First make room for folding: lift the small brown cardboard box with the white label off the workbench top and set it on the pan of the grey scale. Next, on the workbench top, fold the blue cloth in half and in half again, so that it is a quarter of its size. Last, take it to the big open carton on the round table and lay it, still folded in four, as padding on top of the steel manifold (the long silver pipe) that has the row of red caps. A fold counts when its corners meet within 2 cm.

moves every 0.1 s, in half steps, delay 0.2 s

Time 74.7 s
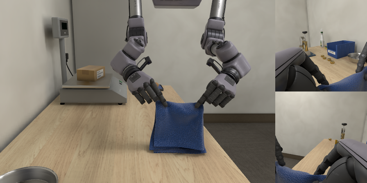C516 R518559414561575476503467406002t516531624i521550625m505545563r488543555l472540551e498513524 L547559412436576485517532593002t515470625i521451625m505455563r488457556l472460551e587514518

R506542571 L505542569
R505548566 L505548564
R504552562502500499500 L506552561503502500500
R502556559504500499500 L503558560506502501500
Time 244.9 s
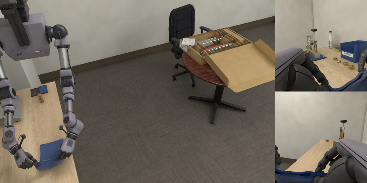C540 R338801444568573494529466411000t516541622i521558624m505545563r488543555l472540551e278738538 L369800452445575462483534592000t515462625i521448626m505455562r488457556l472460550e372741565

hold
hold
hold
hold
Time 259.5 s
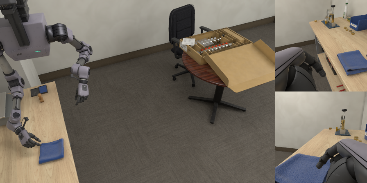C540 R320812495566575500530474408026t514517625i523573626m505544574r489540566l473538560e268755590 L384773552452587486463494593025t515481624i523426626m505457574r489460566l473462559e390735664

R485484511
hold
hold
hold
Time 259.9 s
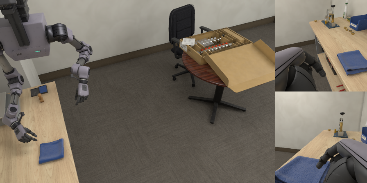C540 R315806499566575500530474408025t515518625i523573626m505544574r489540566l473538560e264755598 L384773552452587486463494593025t515481624i523426626m505457574r489460566l473462559e390735664

B499502498
B499506494
B498512488
B498518483
B498524477
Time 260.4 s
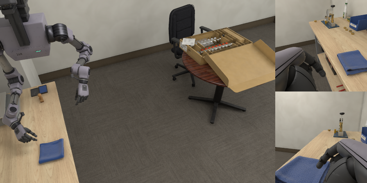C540 R315806500566575500529474408025t515518625i523573626m505544574r489540566l473538560e264755598 L384773552452587487464494593025t515481624i523426626m505457574r489460566l473462559e391735663

B497529472
B497535466
B496539462
B496545456
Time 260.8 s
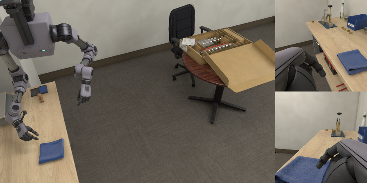C540 R317806502566575496524474406025t515518625i523573626m505544574r489540566l473538560e272755604 L389773551451587490469494595025t515481624i523426626m505457574r489460566l473462559e402735661

B496548453
B496553448
B496558444
B496561441
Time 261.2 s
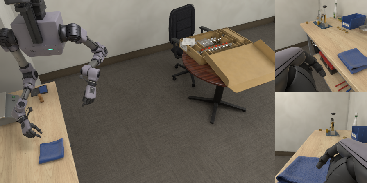C540 R321806508565575488512474404025t515518625i523573626m505544574r489540566l473538560e289755614 L398774547450587496481494598025t515481624i523426626m505457574r489460566l473462559e425735655

B496564437
B496568432
B496571431
B496573429
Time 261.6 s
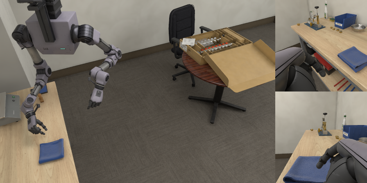C540 R327806514562575477496474404025t515518625i523573626m505544574r489540566l473538560e314755624 L410774540450587504498494600025t515481624i523426626m505457574r489460566l473462559e454735642

B496576426
B496577425
B496578424
B496579422
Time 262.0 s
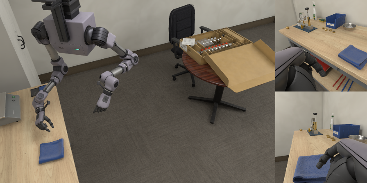C540 R337806520556575465477474406025t515518625i523573626m505544574r489540566l473538560e345755631 L423774529452587514518494598025t515481624i523426626m505457574r489460566l473462559e487735620

B496578423
B496579423
B496579423
B495578425
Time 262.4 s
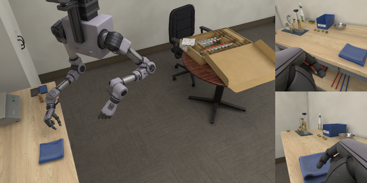C540 R348806524547575454457474414025t515518625i523573626m505544574r489540566l473538560e380755630 L434774514456587524539494592025t515481624i523426626m505457574r489460566l473462559e516735589

B495577425
B496575427
B496572429
B496569433
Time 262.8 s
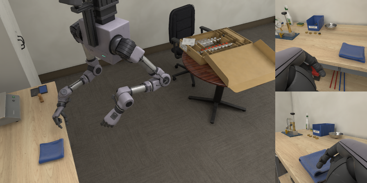C540 R360806526536575445439474425025t515518625i523573626m505544574r489540566l473538560e414755623 L442774497463587533558494581025t515481624i523426626m505457574r489460566l473462559e538735553

B496566435
B496563439
B496560440
B496557444
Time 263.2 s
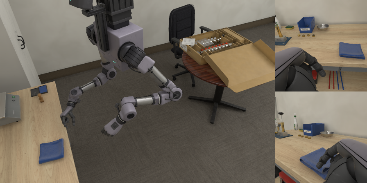C540 R370806525525575438426474438025t515518625i523573626m505544574r489540566l473538560e442755610 L445774481470587540572494569025t515481624i523426626m505457574r489460566l473462559e550735517

B496552449
B496547454
B496542458
B496537463
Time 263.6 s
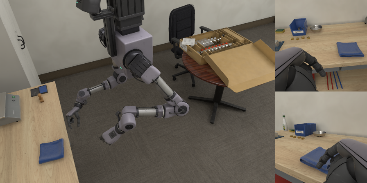C540 R379806523515575435417474451025t515518625i523573626m505544574r489540566l473538560e463755595 L445773468476587544583494556025t515481624i523426626m505457574r489460566l473462559e555735486

B497533468
B498527474
B498521480
B498515485
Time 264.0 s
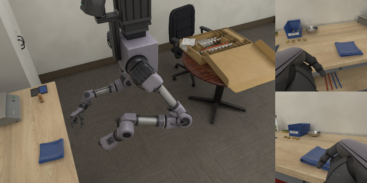C540 R384806521507575434412474460025t515518625i523573626m505544574r489540566l473538560e476755583 L445773459481587546588494547025t515481624i523426626m505457574r489460566l473462559e555735465

B498510490
B499505495
hold
hold
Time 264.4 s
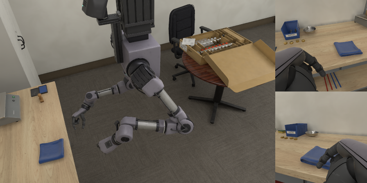C540 R387806520504575434410474465025t515518625i523573626m505544574r489540566l473538560e481755578 L444773455484587547590494543025t515481624i523426626m505457574r489460566l473462559e555735456

hold
R485500492501500497500t500499500i500502500 L465518509501502504500t500503500i500497500
R469502483t500497500i500504500 L428534519502506506500
R455500479503500497500 L402542530503508509500t500503500i500497500
